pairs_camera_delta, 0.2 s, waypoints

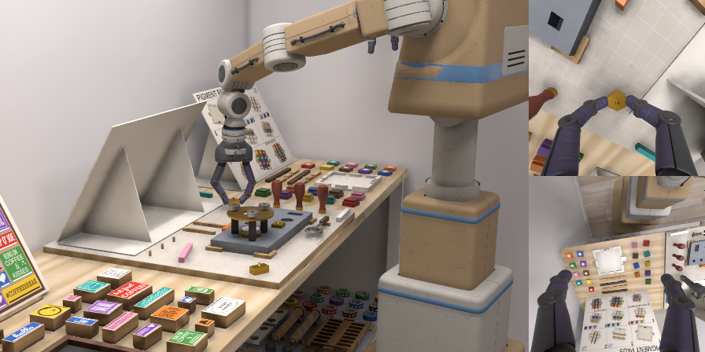R 317 -344 2046, -1 97 23, -56 19 -81, 126, tips 0 -74 146, 0 74 147. L -75 56 1903, -1 97 23, -97 4 -22, 22, tips 0 20 146, 0 -18 146. Base. Camera 540, 1 -97 -23

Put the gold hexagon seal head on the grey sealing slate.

R: position x=+0 y=+0 z=-1 rotation rx=+0.1 ry=+0.0 rz=+0.0 | L: position x=+15 y=-8 z=-22 rotation rx=-0.1 ry=+3.9 rz=+0.9 grip=-14 thumb thumb_x=+0 thumb_y=-11 thumb_z=-4 index index_x=+0 index_y=+16 index_z=-6 | base forward=+0 left=+0 turn_left=+0.0
